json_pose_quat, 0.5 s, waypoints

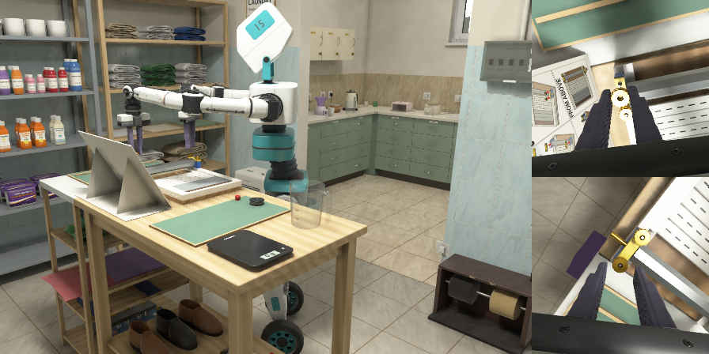R 436 29 147, 0 0 -100, 21 98 0, 38. L 622 244 154, 0 1 -100, -70 -71 -1, 24. Base. Camera -92 2108 572, 8 -96 -26, -100 -8 1
{"right": {"position": [0.436, 0.029, 0.147], "rotation": [0.002, -0.104, -0.995, 0.001], "gripper": 0.038}, "left": {"position": [0.622, 0.244, 0.154], "rotation": [0.003, -0.925, 0.381, -0.001], "gripper": 0.024}, "base": [0.000, 0.000, 0.000]}

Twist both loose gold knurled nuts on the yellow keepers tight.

{"right": {"position": [0.436, 0.029, 0.105], "rotation": [-0.002, -0.103, -0.995, -0.003]}, "left": {"position": [0.622, 0.245, 0.111], "gripper": 0.015}}
